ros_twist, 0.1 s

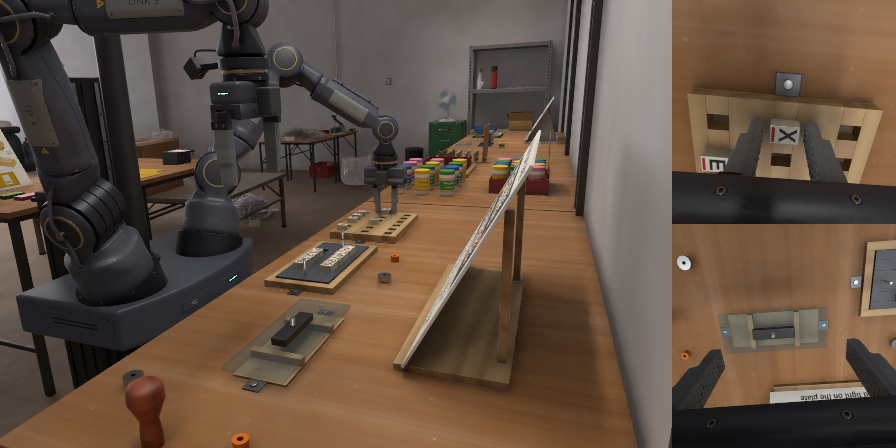R 422 -215 256, 0 0 -100, 0 100 0, 110. L 416 478 33, 0 0 -100, 100 -1 0, 36. Base. Camera 798 -828 361, -37 89 -26, 93 37 -4

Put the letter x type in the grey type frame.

right_twist: {linear: {x: 0.000, y: 0.000, z: 0.000}, angular: {x: 0.00, y: 0.00, z: 0.00}}
right_gripper: {position: 0.110}
left_twist: {linear: {x: -0.001, y: 0.000, z: 0.003}, angular: {x: 0.00, y: 0.00, z: 0.00}}
left_gripper: {position: 0.013}
cmd_vel: {linear: {x: 0.000, y: 0.000}, angular: {z: 0.00}}
